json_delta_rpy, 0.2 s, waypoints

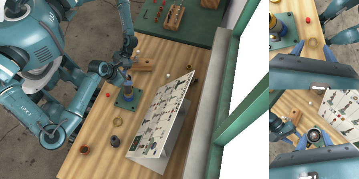R 428 58 194, 35 45 -82, 79 -61 0, 48. L 319 150 54, -23 -53 -82, -91 41 0, 66. Base. Camera 682 -443 1032, -20 47 -86, 93 36 -2

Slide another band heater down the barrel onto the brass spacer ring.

{"right": {"position": {"x": 0.0, "y": -0.1, "z": 1.0}, "rotation": {"roll": 0.3, "pitch": -0.5, "yaw": 0.0}, "grip": 0.35}, "left": {"position": {"x": -0.1, "y": -0.1, "z": 0.1}}, "base": {"forward": -0.2, "left": -0.1, "turn_left": 0.0}}
